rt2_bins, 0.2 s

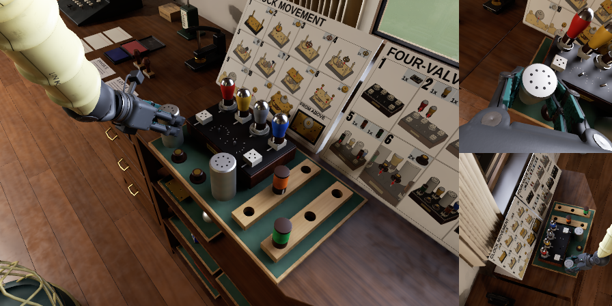R 740 -17 89, 68 21 -70, 30 -95 0, 54. Camera 553 -599 596, 37 58 -73, 84 -54 -1

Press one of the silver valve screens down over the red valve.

0 128 128 127 128 128 128 154
